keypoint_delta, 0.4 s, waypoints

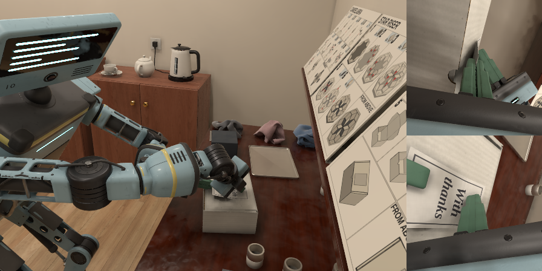R 136 573 834, 41 74 53, 64 -65 42, 0. L 55 574 846, 98 22 -1, 22 -98 0, 0. Base. Camera 669, 2 43 90, 100 -4 0

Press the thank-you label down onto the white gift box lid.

R501505500499501499499501499 L500500500502491500499507500 B500500500
